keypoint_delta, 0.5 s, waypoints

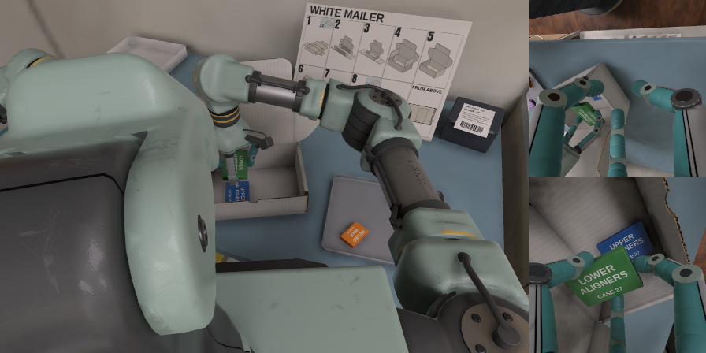R -101 558 507, 0 100 0, -84 0 -55, 55, tips 0 -39 146, 25 14 145, -34 19 146. L -275 487 435, 31 95 1, -95 31 -4, 37, tips 0 27 147, 23 -13 146, -23 -13 147. Base. Camera 1511, -4 76 65, 100 6 0

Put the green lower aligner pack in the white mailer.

R496558499487500494513500510t499508498i500499500m508491497 L501500500496501500505498501t500500500i500500500m500500500 B500499500
